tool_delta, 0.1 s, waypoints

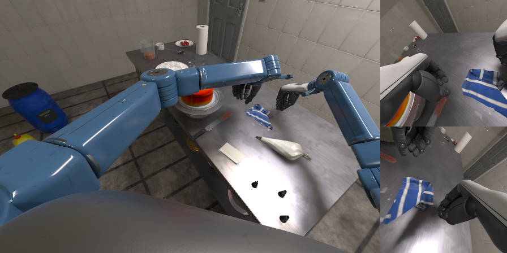R 545 600 685, 0 100 0, -36 0 93, 0, tips 20 60 176, 31 74 178, 6 72 178, -17 74 173, -39 76 155. L 320 541 694, 0 100 0, 11 0 -99, 18, tips 21 -47 177, 30 -86 178, 6 -87 178, -18 -87 173, -39 -90 155. Camera 652, 0 75 66, 100 0 0

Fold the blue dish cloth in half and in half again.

R498499499500500501500t501496500i500503500m500505500r499504500l500505500 L504500506500500496507t500505500i500495500m500496500r500495500l500495500
